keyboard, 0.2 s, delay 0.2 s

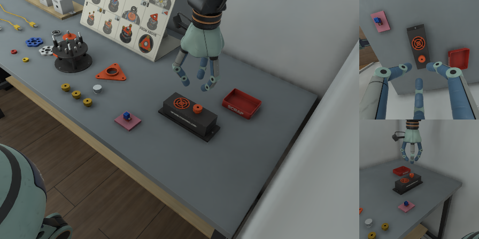R 71 401 516, 0 100 0, 99 0 17, 36, tips 0 -26 147, 22 13 147, -22 13 146. Base. Camera 565, 5 73 69, 100 -7 0

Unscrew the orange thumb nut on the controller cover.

-
